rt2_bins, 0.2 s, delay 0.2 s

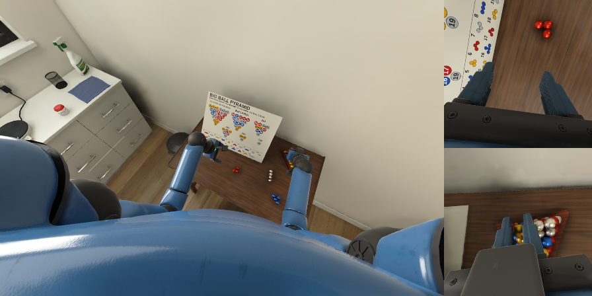R 571 -332 85, 73 -12 -67, -18 -98 -2, 18. L 472 72 119, 21 -42 -88, -92 22 -32, 68. Base. Head 9 62. Camera 94 10 903, 47 7 -88, 15 -99 0

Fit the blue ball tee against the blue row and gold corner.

0 123 129 131 128 128 128 167 128 128 128 128 128 128 71 128 128 128 128 128
